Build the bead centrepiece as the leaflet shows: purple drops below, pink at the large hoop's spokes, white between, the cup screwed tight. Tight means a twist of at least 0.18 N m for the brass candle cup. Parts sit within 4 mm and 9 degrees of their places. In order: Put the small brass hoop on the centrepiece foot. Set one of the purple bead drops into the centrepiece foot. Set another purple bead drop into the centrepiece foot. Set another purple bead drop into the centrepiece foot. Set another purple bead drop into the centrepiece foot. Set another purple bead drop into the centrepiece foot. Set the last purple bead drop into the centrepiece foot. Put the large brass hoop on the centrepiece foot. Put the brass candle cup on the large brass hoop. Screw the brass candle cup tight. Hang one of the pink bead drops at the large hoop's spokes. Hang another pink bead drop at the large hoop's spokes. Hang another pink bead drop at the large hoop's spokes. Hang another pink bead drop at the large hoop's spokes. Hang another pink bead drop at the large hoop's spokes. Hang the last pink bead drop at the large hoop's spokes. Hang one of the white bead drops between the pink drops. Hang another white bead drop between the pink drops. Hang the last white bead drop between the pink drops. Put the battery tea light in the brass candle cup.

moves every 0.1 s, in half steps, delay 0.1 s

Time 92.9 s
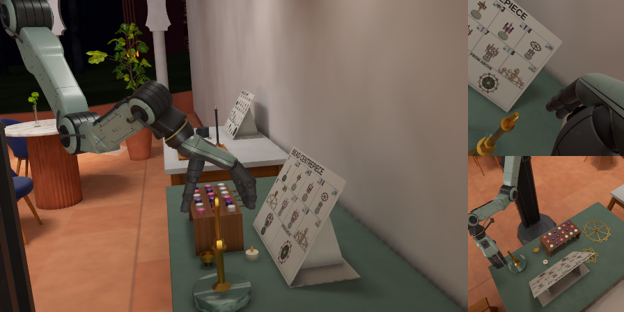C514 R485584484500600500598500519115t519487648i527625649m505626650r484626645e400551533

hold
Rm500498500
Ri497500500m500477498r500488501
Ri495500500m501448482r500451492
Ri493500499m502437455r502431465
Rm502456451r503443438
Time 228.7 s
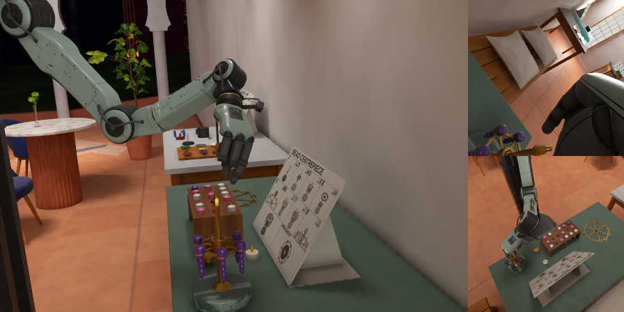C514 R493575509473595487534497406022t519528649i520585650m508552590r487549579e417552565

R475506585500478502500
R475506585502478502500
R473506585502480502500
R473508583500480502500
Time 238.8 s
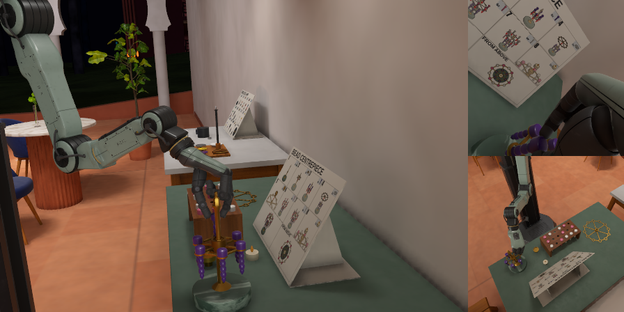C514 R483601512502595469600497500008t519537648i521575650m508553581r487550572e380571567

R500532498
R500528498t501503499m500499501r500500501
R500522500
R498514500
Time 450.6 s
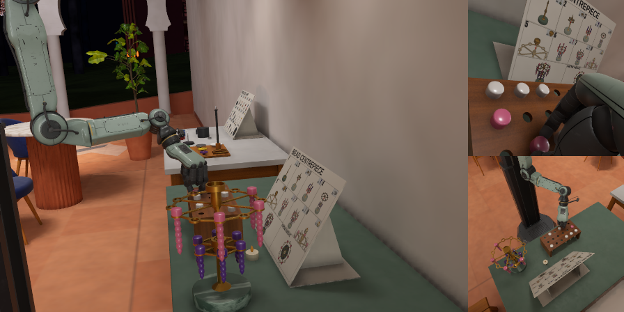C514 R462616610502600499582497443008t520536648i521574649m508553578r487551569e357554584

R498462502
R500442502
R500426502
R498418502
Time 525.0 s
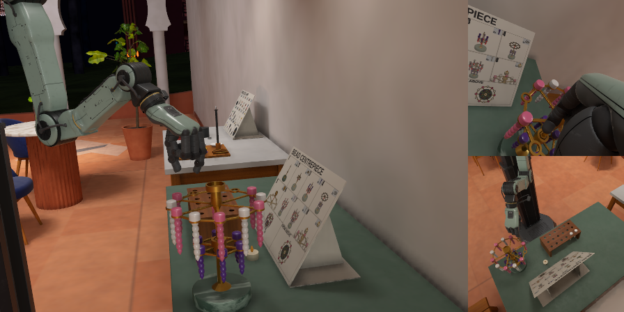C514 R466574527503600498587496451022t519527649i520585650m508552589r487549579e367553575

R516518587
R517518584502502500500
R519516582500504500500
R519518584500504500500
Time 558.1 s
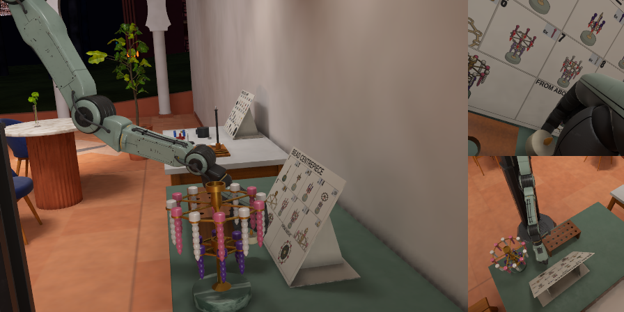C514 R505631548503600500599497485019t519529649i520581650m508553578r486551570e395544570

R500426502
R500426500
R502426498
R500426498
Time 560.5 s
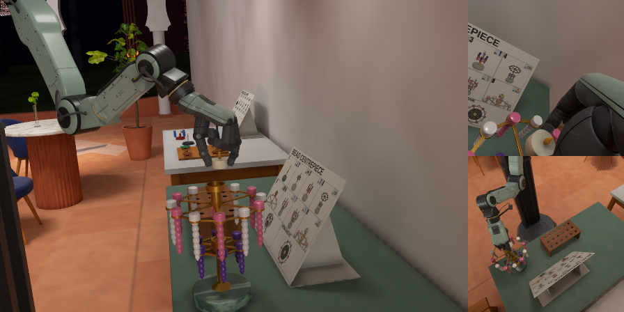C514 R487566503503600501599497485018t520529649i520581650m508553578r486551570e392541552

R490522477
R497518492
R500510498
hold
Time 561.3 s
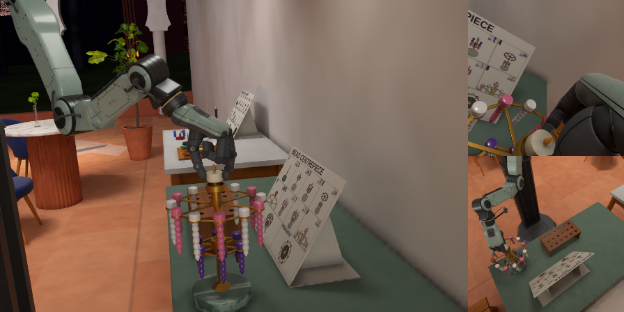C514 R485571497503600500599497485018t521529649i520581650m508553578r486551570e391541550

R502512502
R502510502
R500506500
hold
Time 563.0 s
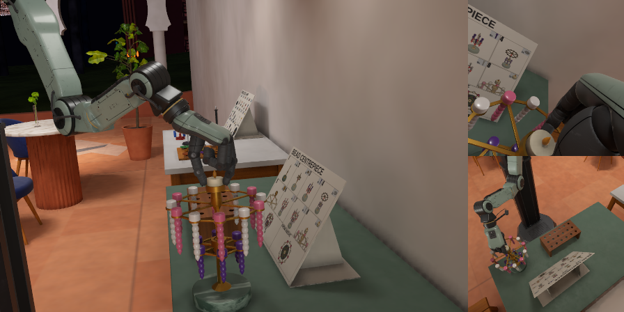C514 R485574497503600500599497485019t521528649i520580650m508553578r486551570e390542550

hold
R502504500
R502502502
hold
R500504502
R500504502
hold
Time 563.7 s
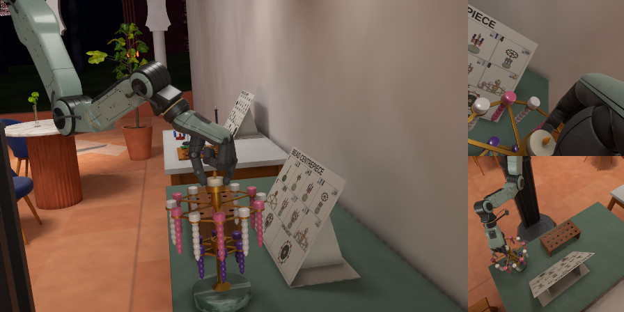C514 R485574497503600500599497485019t520528649i520580650m508553578r486551570e390542551

hold
Rt500503499i500497499
Rt501500500i500499500
Rt500499500i500501500
hold
Rt500499500i500501500
Rt500498500i500502500
Rt500494500i499506500m500500501
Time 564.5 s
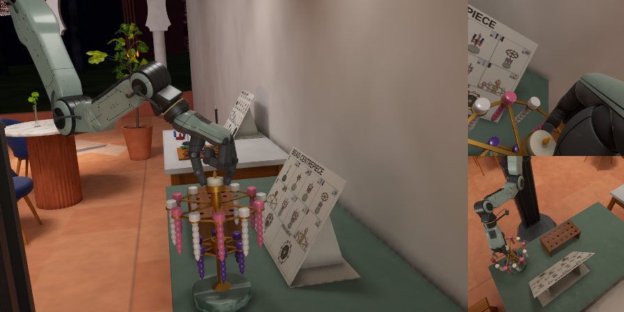C514 R485574497503600500599497485021t520527649i520582650m508553578r486551570e390542551

Rt500491500i499511500m500499506r500498505
Rt500490500m500500507r501498507
Rt500497500i500504500m500500507r501498507
Rt500502500m499500505r500499505
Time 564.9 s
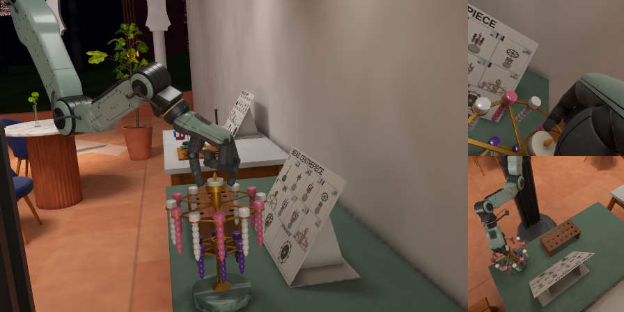C514 R485575497503600500599497485034t520518649i519592650m508552583r486549574e390542551

R500500500m499500504
hold
Rr500500501
hold
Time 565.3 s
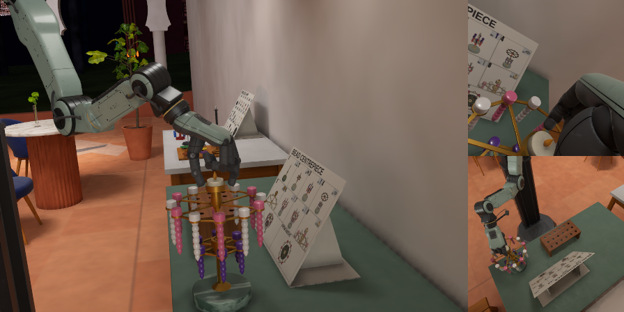C514 R485575497503600500599497485033t520520649i519592650m507553589r486548579e390542551

hold
R498494500
R498488498t500502500i500497500
R498484498t500503500i500496500
R498480500t500505499i500494499m500500497r500500497
R498484500t500502500i500497500m500500501r501500500
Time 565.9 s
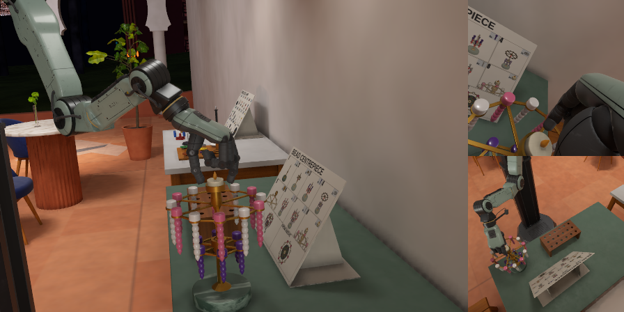C514 R485573497503600500599497485030t520522649i520590650m507553589r486548580e390542550

R500488500t500504500i500495500r500500501
R500492500t500506500i501493500
Rt499509500i500494500
Rt499511500i500493500
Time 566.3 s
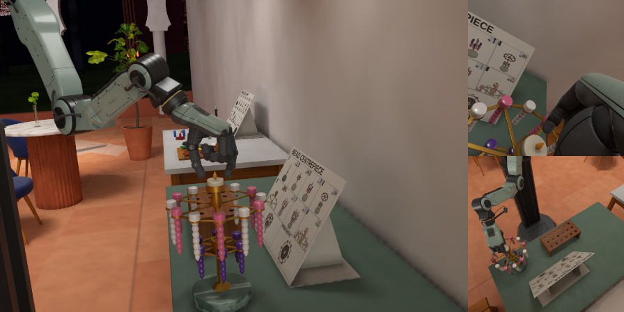C514 R485570497503600500599497485022t520527649i520584650m508552589r486548580e391541550

Rt500510500i500495500
Rt500503500i500494500
R500502502t500503500i500495500
Rt500502499i500496499m500500499r500500499
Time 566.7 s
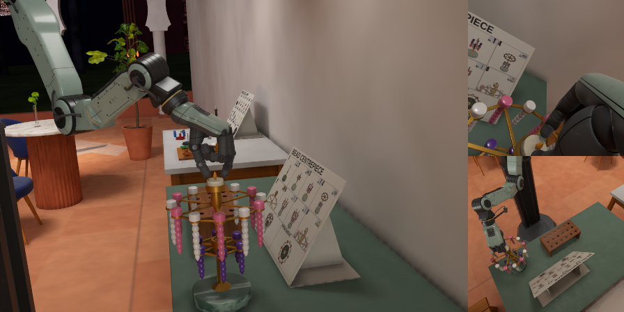C514 R485570497503600500599497485007t519538649i521577650m508552590r486548580e391541550

Rt501500500i500498500m501500500r501500500
Rt500499500i500499500r501500500
Rt500503499i500496499m500500499r500500499
Rt500500501i500498500m499500500r499500500
R500504498t500499500i500501500
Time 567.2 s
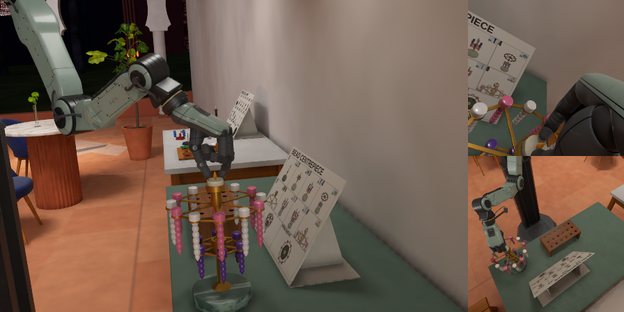C514 R485570497503600500599497485004t520539648i521572650m508552589r487548579e391541550

R502506498t500502499i500497499m500500499r500500499
R502506498t500501500i500499500m500500501r500500501
R502508500t500501500m500500501
R502510500t500505499i500497499m500500498r500500498
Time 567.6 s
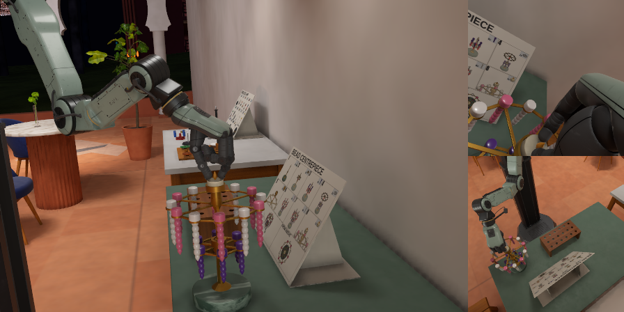C514 R485571497503600500599497485002t520540648i522570649m508552589r486548579e391541550

R502514500t500506499i500496499m500500496r500500496
hold
Rm500500496r500500497
Ri500498499m500500496r500500497
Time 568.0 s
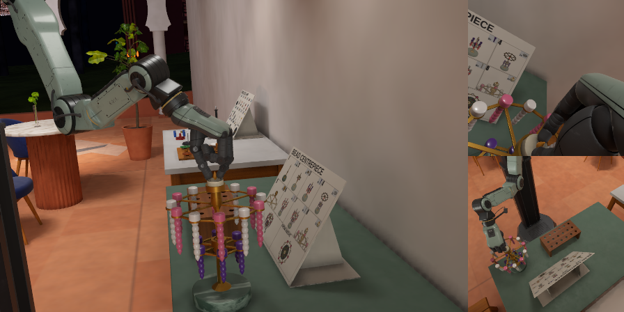C514 R485571497503600500599497485000t520541648i522568649m508553586r486548576e391541550

Rt500506498m500500496r500500497
Rt500506499r500500497
R502506498t500504499i500499500m500500501r501500500
R502498500t500500501i499504501m500500503r500500505
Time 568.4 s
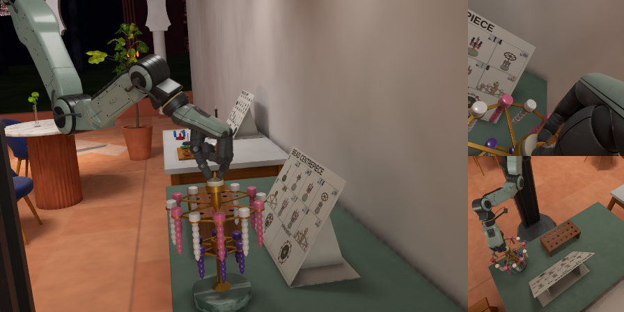C514 R485571497502600500599498485000t520541648i522567649m508553582r486548572e391541550

R502482500t500495500i499508501r500500507
R500466500t500497501i499505501m500500503r500500506
R498458500t500495500i499506500m500500503
R496460501500502500500t500498500i500502500r500500501
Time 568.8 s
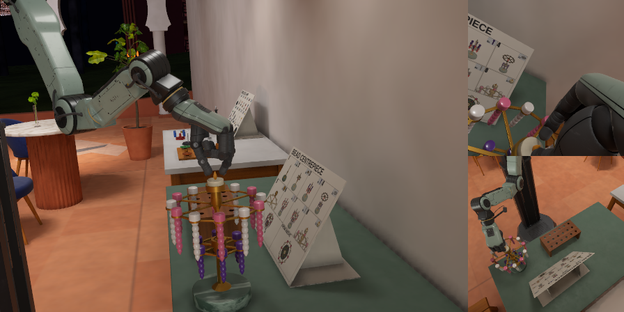C514 R485567497503600500599497485005t520539649i521574650m508553585r487548579e392541549

R491462495500506500500t500495500i500505500m500500503
R485464492500508500500t500498500i500502500
R476464490500512500500t500496500i499504500
R468466487502514500500t500498500i499501500
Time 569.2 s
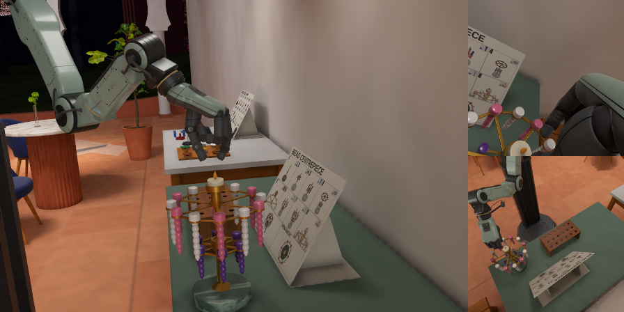C514 R483558496503600499598497481011t519535649i521578650m508553589r487548580e392540548

R463472486502516500500t500495500i499505500
R463476482500518502500t500499500i500502500
R458480478500518502500t500496500i499504500
R452482475500520500500t500499500i499501500
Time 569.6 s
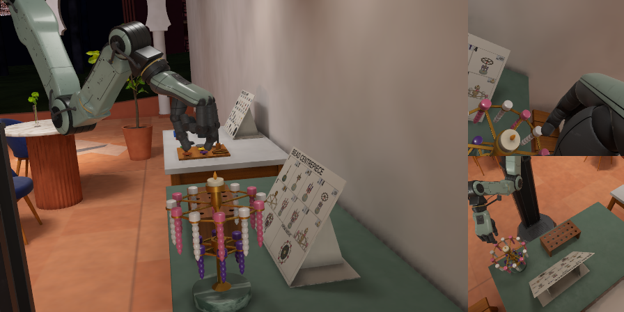C514 R475552492503600500595497469017t519531649i520581650m508553589r487548580e390541547

R443482473500524500500t500495500i499505500
R437482473500524502500t500499500i500502500
R441486475500522502500t500496500i499504500
R452492479500520502500t500499500i500501500
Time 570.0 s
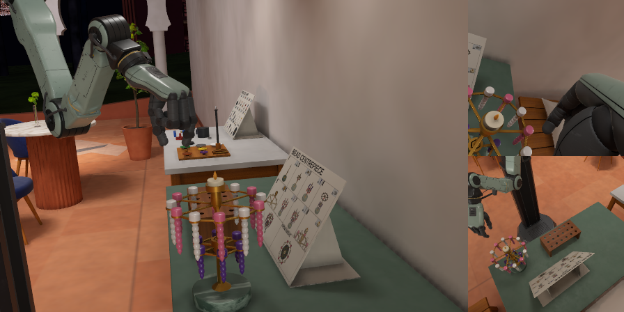C514 R463548486503600499588497453022t519528649i520585650m508553589r487548580e385542547

R467496485500514502500t501495500i500504500
R482498491498508502500t500493500i500507500
R491500493t500490500i500510500
R498500498500500500500t500489500i500510500
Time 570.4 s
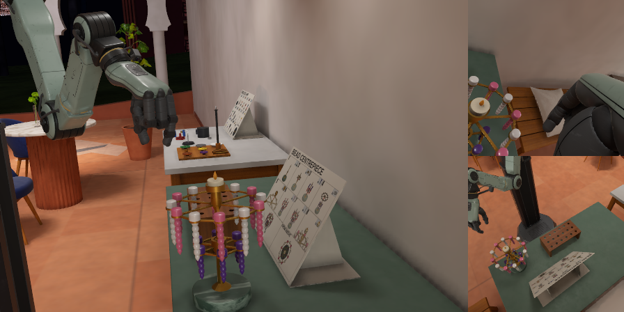C514 R455546483503600499582497443029t519523649i520589650m508553589r487548580e382544548

Rt500489500i500510500
Rt500489500i500511500
Rt500489500i500511500
Rt500489500i500511500
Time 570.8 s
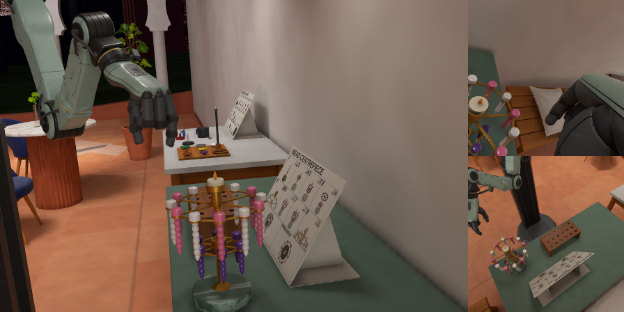C514 R455546482503600499582497443049t519509649i520603650m508553589r487548580e382544548

Rt500491500i500508500
hold
hold
hold
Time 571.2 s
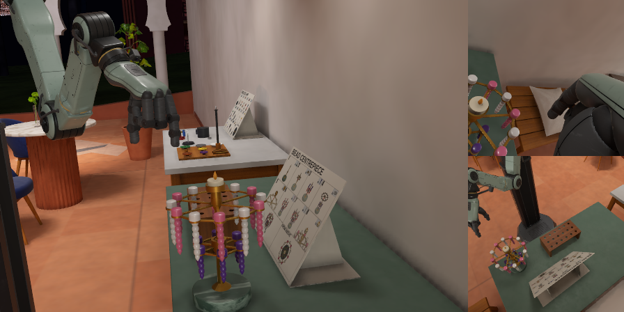C514 R455546482503600499582497443067t519497649i520615650m508553589r487548580e382544548

hold
hold
hold
hold
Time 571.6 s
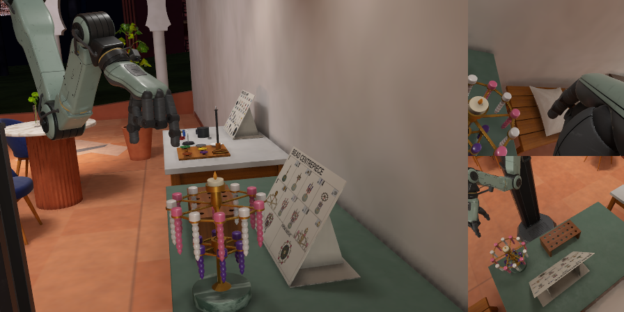C514 R455546482503600499582497443068t519497649i520615650m508553589r487548580e382544548

hold
hold
hold
hold
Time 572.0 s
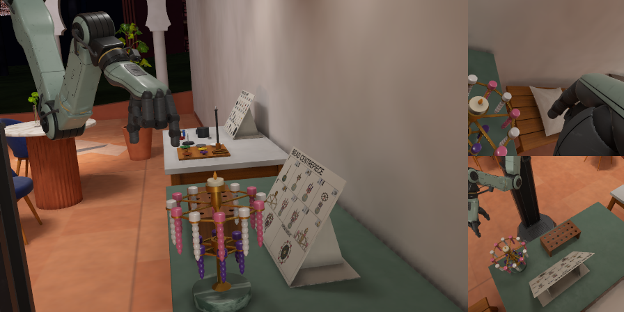C514 R455546482503600499582497443068t519497649i520615650m508553589r487548580e382544548

done
